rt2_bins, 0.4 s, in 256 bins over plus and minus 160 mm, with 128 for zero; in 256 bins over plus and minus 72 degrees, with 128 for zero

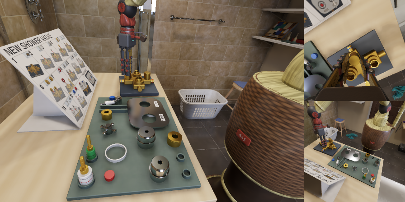R 564 -458 94, 0 1 -100, -50 -86 -1, 33. Camera 631 310 372, -23 -83 -51, -97 22 8

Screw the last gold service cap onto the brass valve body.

0 128 128 128 128 128 71 201
